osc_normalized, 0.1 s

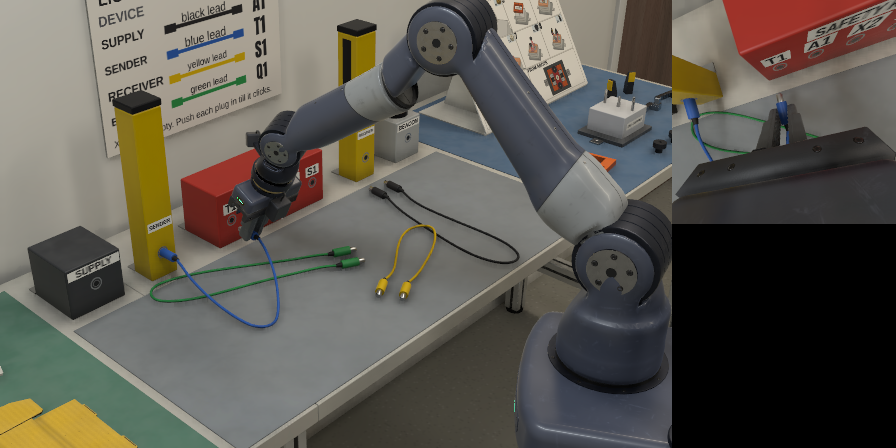R 652 -190 856, 38 -23 -90, -51 -86 0, 13. Base. Camera 147 1142 1660, 23 -84 -49, -97 -25 -1

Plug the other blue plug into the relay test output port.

[0.012, -0.009, -0.006, 0.003, -0.006, 0.009, 1.00, 0.000, 0.000, 0.000]
